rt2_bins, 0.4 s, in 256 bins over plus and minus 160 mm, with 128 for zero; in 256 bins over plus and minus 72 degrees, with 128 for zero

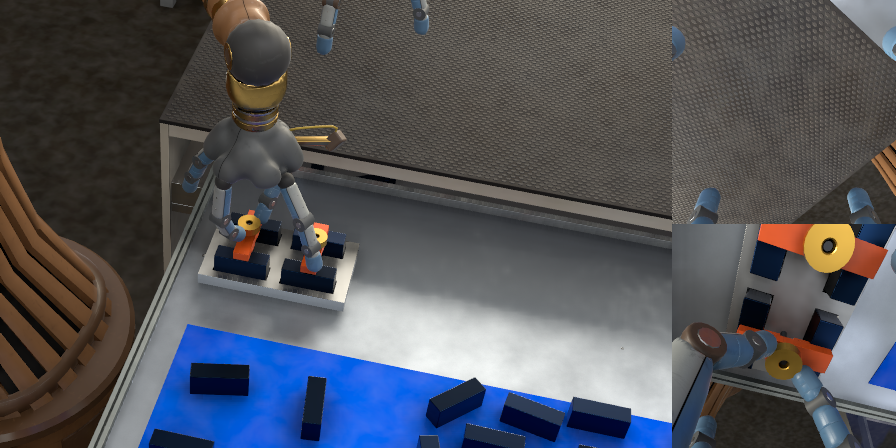R 642 -199 80, 0 0 -100, -33 -94 0, 26, tips 0 -22 179, 116 0 177, 0 24 179, -116 0 177. L 671 94 276, 0 0 -100, 0 -100 0, 195, tips 0 110 179, 110 0 179, 0 -110 179, -110 0 179. Camera 1051 -1281 1147, -19 71 -68, 94 33 8

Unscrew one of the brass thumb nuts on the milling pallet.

0 127 129 128 128 128 186 240 128 128 128 128 128 128 128 128 128 128 128 128 128 128 128 128 128 128 0 128 128 128 128 128 128 128 128 128 128 128 128
